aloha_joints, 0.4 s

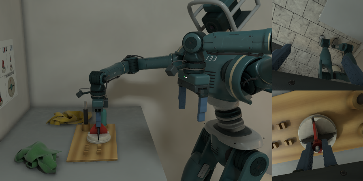R joints 80 36 -86 84 -98 87 -120, 524 -183 939, 0 0 -100, -21 -98 0, 20. L joints -20 118 39 129 -60 86 -128, 315 272 1128, 0 0 -100, 0 -100 0, 110. Torso joints 431. Base. Camera 723 994 1401, -29 -92 -25, -95 30 1
[-0.341, 2.053, 0.679, 2.253, -1.039, 1.500, -2.235, 1.00, 1.402, 0.621, -1.504, 1.468, -1.707, 1.526, -2.087, 0.18, 0.431, 0.000, 0.000, 0.000]

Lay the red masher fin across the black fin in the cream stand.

[-0.342, 2.054, 0.679, 2.252, -1.038, 1.499, -2.236, 1.00, 1.398, 0.620, -1.507, 1.466, -1.711, 1.520, -2.087, 0.38, 0.431, 0.000, 0.000, 0.000]
